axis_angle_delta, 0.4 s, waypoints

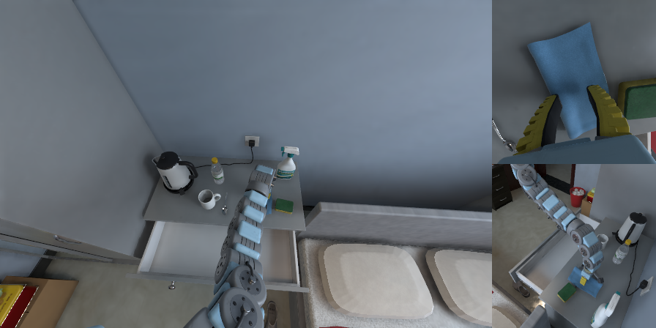R 556 389 850, 0 0 -100, 79 -61 0, 48. Base. Camera 257 63 1763, 30 50 -81, 86 -51 0

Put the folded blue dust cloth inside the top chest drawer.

position: 0.1 -0.1 -1.5; rotation: 0.86 -0.15 -0.48 0.1; gripper: 4.7
base: 0.0 0.0 0.0
